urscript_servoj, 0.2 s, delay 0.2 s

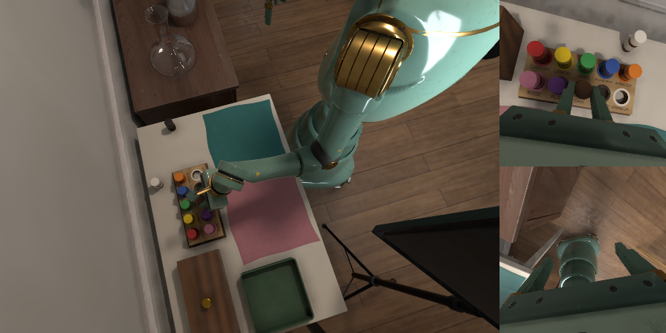R joints 89 33 -110 111 -126 84 -124, 391 -128 961, 0 0 -100, 0 -100 0, 110. L joints -5 8 51 112 43 -97 28, 277 585 897, 36 36 -86, 70 -71 -1, 28. Torso joints 422. Base. Camera 81 637 1738, 13 -25 -96, -88 -48 0
servoj([1.5528, 0.5772, -1.9168, 1.9294, -2.2017, 1.4622, -2.1632]) # right
rq_move(0) # right
servoj([-0.0957, 0.1354, 0.8921, 1.9506, 0.7492, -1.7012, 0.4952]) # left
rq_move(191) # left
set_torso([0.422])
set_base([0.000, 0.000, 0.0000])

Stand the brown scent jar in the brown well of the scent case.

servoj([-0.0947, 0.1337, 0.8859, 1.9412, 0.7386, -1.6860, 0.4920]) # left
rq_move(209) # left
set_base([0.000, 0.000, -0.0002])
